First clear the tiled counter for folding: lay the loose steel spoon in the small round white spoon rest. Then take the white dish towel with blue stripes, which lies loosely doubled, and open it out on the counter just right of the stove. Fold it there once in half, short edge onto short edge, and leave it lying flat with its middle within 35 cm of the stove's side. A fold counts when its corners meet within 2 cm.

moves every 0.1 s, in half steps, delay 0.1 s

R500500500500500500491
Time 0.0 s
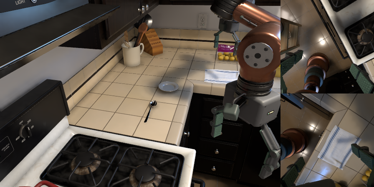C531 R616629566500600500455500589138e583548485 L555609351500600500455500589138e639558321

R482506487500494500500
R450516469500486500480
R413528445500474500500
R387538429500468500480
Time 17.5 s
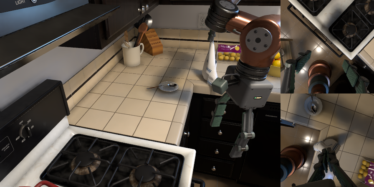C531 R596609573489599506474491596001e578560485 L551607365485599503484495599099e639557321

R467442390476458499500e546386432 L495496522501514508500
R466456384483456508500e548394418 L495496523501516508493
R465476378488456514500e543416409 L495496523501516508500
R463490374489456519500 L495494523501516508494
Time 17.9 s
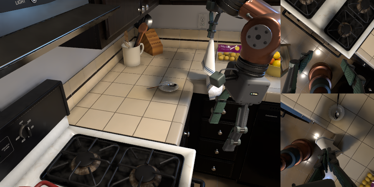C531 R590600555489599491451502587001e585541474 L550606369481598505493494600089e639557321

R460508369489456519500 L495494523501514508500
R460520367489456519500 L493494523501514506494
R458526367490458517500 L493494523501514506500
R460528367490458517500 L495494523501516508493
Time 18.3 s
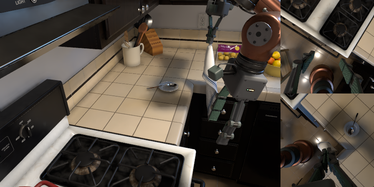C531 R583601533481597482430500572001e590534457 L549605373478597507501493600079e639558321

R460530367489458519500 L495496523501516508500e502496500
R460532367489458519500 L495496523501516508494
R460534369489458519500 L495494523501516508500
R457538373489458519500 L494494525501516508494
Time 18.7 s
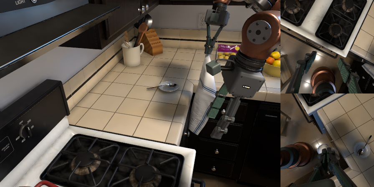C531 R576607510477593472415495553001e594532442 L548604377474596509511493599070e639557322

R454548382489456519500e522500447 L495494523501514508500
R450558396491458519500 L495494523501514508494
R442576413505464509500 L495494523501514508500
R437590429518474499500 L495494523499516508494
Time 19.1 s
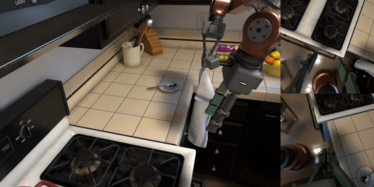C531 R568615491476589461406488531001e598533431 L547603381471595512520494598060e638558322

R431604446529482492500 L493496523499516508500
R429612462532486488500 L493496521501516508493
R428618480532488488500 L495494523501514508500
R428622492532488488500e479612451 L494494525501514508494
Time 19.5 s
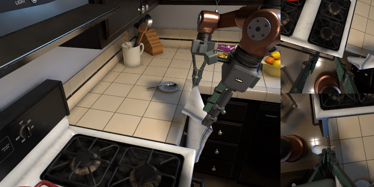C531 R557632481485595473402489517001e595547418 L546603385468593515529495596050e638558323

R428622498534490489500e481612461 L494494525501514506500
R425620500534490489500 L493494523501516506494
R416612508528496490500 L495494522501516506500
R408602521520502491500 L495494523501516508494
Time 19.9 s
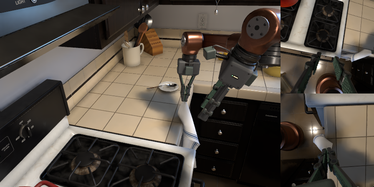C531 R544653481494599491401495509001e592566411 L545602389465592518538496593040e637559323

R399586540505516495500 L494494525501516508500
R393570556492528499500 L494494527501516508494
R388556567486536502500 L494494525501516508500
R387546571482538501500 L494494525501514508494
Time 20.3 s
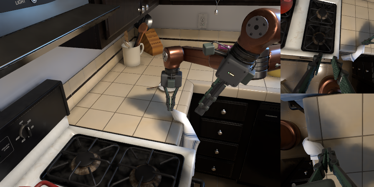C531 R527668486498600494402499518001e584580418 L543601393463590522546497589030e637560324

R395540568482534501500 L495494523501514508500
R411532560485530504500 L495496522499514506500
R442518542489522505500 L498498514499510504500
R471506522495512503500 L499498506
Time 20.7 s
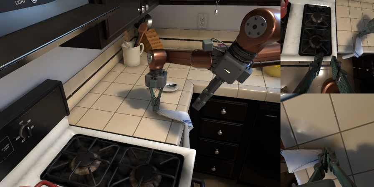C531 R511675497496599485407502536001e574587441 L542600397461589525553500585026e636561325

hold
hold
hold
hold
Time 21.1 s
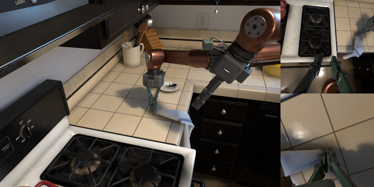C531 R508675498495598483408502539001e572589447 L542600397461588526555500584026e636561325

hold
hold
R500498500 L502498498
R500498502
